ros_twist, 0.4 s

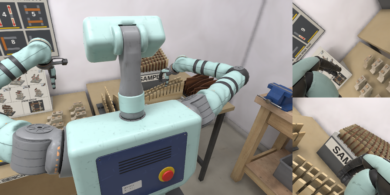R 563 -387 154, 14 8 -99, 98 11 14, 44, tips 13 6 105, 18 64 106, 4 62 105. L 536 202 263, 0 0 -100, -100 0 0, 81, tips 13 10 103, 18 -89 104, 3 -89 105. Base. Camera -317 132 658, 77 -36 -52, -40 -92 4

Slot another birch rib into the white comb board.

right_twist: {linear: {x: 0.009, y: 0.136, z: -0.008}, angular: {x: -0.06, y: 0.02, z: 0.61}}
right_gripper: {position: 0.018}
right_thumb: {thumb_x: 0.000, thumb_y: 0.034, thumb_z: 0.001}
right_index: {index_x: 0.000, index_y: -0.020, index_z: 0.000}
right_middle: {middle_x: 0.000, middle_y: -0.009, middle_z: 0.000}
left_twist: {linear: {x: 0.000, y: 0.000, z: 0.000}, angular: {x: 0.00, y: 0.00, z: 0.00}}
left_gripper: {position: 0.081}
left_thumb: {thumb_x: 0.000, thumb_y: 0.000, thumb_z: 0.000}
left_index: {index_x: 0.000, index_y: 0.000, index_z: 0.000}
left_middle: {middle_x: 0.000, middle_y: 0.000, middle_z: 0.000}
cmd_vel: {linear: {x: 0.000, y: 0.000}, angular: {z: 0.000}}
